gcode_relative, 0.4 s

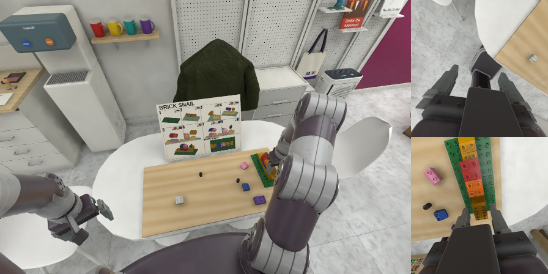R 375 -442 85, 0 0 -100, -6 -100 0, 48. L 266 262 238, 0 0 -100, 34 -94 0, 94. Base. Camera 18 -21 818, 64 -17 -75, -25 -97 0

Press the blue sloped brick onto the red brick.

T1 G91 G1 X-4.3 Y33.0 Z56.2 A0.4 B0.3 C-17.5 S47.6
T2 G91 G1 X-0.4 Y0.1 Z0.1
